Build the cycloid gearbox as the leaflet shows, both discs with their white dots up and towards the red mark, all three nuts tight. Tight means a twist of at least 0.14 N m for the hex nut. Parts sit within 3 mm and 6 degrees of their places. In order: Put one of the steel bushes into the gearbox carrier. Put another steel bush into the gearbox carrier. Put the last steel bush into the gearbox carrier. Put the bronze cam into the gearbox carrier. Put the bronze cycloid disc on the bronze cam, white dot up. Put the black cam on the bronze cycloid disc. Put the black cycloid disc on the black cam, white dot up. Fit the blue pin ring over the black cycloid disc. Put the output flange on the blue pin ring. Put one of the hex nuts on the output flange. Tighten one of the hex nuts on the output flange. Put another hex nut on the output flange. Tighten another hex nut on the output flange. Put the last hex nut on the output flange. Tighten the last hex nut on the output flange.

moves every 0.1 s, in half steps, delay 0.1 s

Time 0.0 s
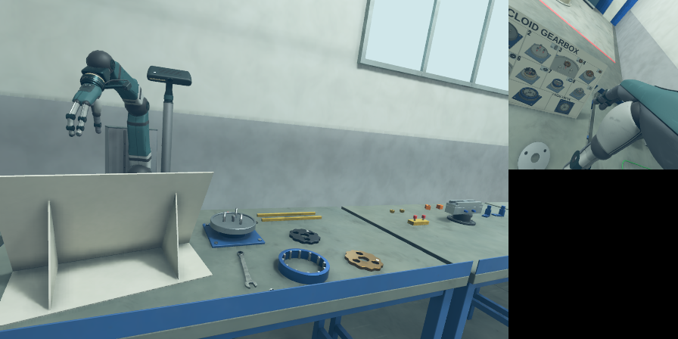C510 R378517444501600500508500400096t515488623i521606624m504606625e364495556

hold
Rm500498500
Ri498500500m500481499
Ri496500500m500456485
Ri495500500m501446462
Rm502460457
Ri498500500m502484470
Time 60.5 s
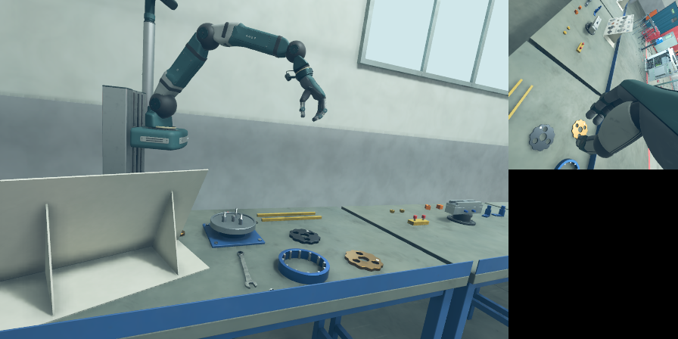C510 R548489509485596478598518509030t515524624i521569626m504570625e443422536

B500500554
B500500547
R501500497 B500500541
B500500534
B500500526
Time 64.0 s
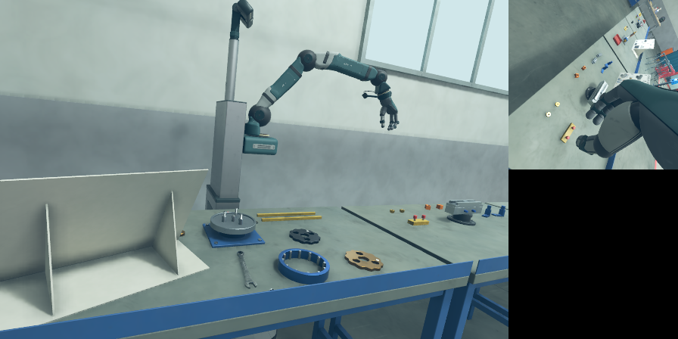C510 R659489588490596475593518531030t515524624i521569626m504570625e551422591

B503500498
B500500493
B501500485
B502500476
R504502499 B503500468
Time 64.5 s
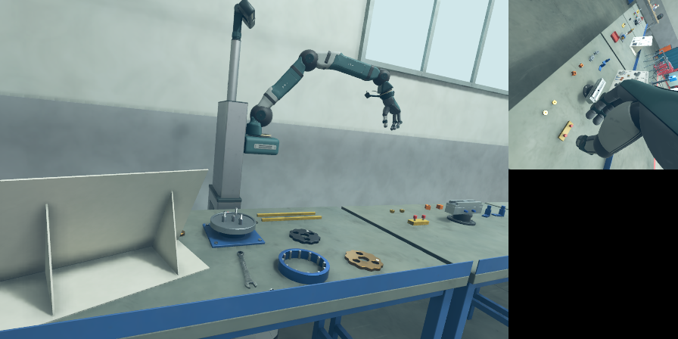C510 R662489584489596475594517528030t515524624i521569626m504570625e553422591

B504500460
B505500453
R499500498 B505499447
B506499441
B507499435
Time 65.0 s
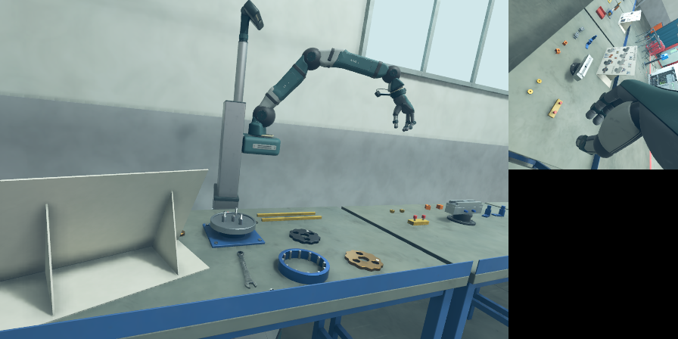C510 R661489554485596478598518511030t515524624i521569626m504570625e555422581

B507499430
B507499426
B508499423
R499500498 B508499421
B508499420
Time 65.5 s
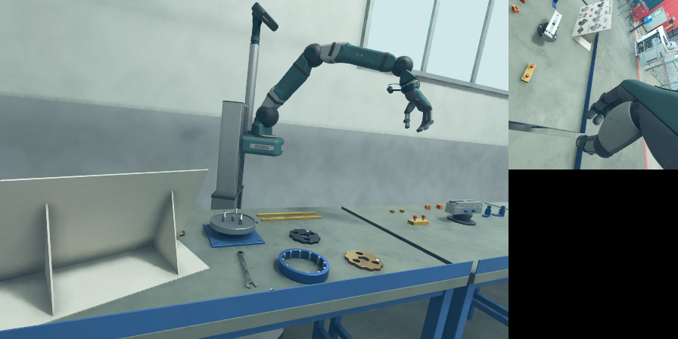C510 R649489509480596483597518483030t515524624i521569626m504570625e555422564

B508499419
B508499419
B508499419
B508499421
B507499424
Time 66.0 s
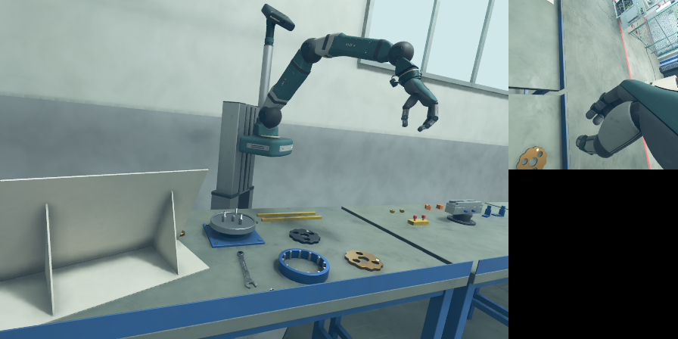C510 R621489465475596490587518454030t515524624i521569626m504570625e549422546

B507499428
B506499432
B506499437
B506499443
B505499449
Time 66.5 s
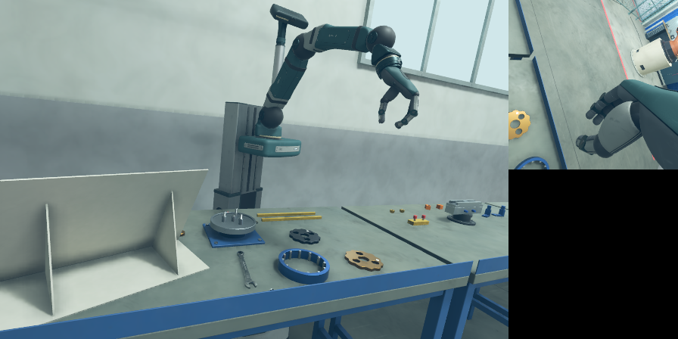C510 R591489438473596496574518435030t515524624i521569626m504570625e539422533

B504499455
R501498502 B503499463
B503499470
B502499478
B501499487
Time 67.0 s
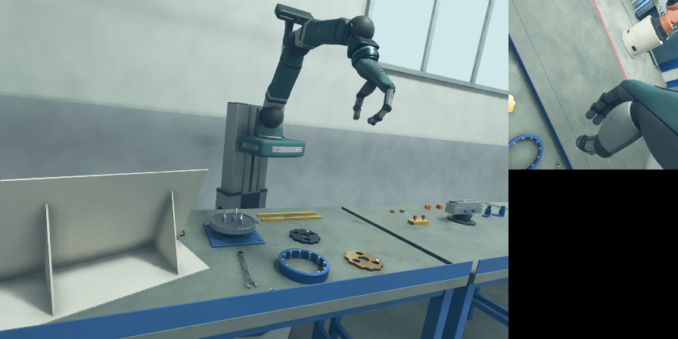C510 R567489424473596500562518423030t515524624i521569626m504570625e532422527

R503500501
hold
hold
hold
R498500501
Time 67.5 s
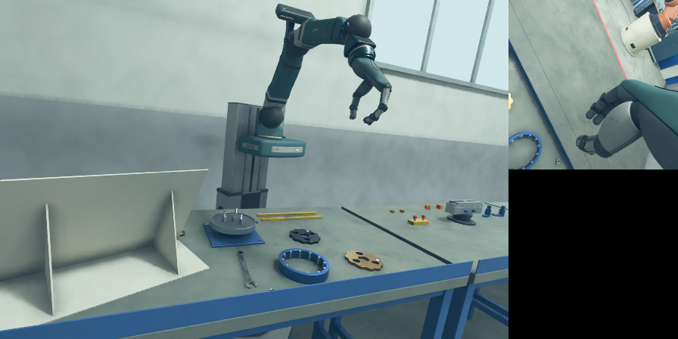C510 R565489423473596501561518423030t515524624i521569626m504570625e531422526

hold
hold
hold
R489522497499504498500t500494500i500506500m500506500 B500500500
R477546493499510496500t500482500i500518500m500516500
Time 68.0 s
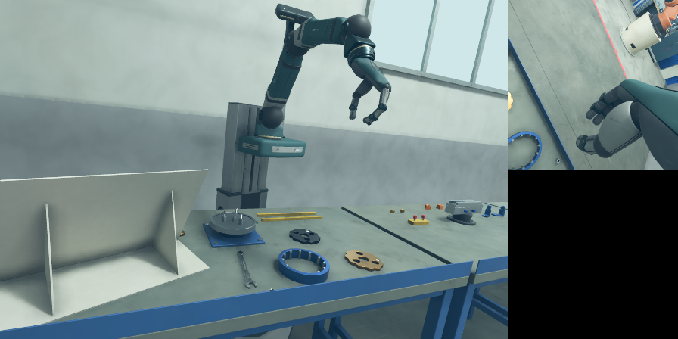C510 R565489423473596501561517422030t515524624i521569626m504570625e531422526

R462574487500516494500t500472500i500528500m500522501
R452596482500520494500t501473500i500527499m500527500
R448606482499522492500m500522499
R445608480497524492500t500490498i500508498
R445606480497524492500
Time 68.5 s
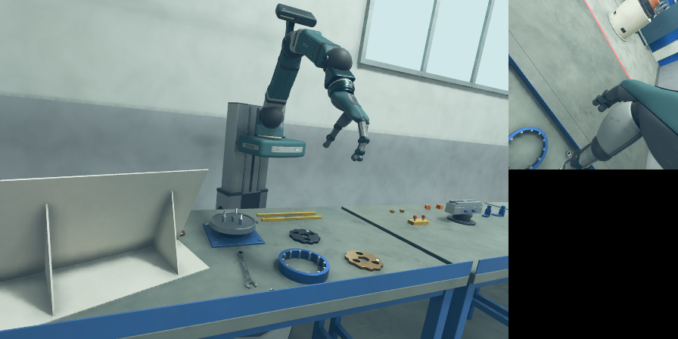C510 R553513419479598505547514413096t516491624i521604625m504604626e528425521

R443606481497524492500
R445608480496522493500
R445610480496522493500
R445608480497522492500
R444608478497524492500
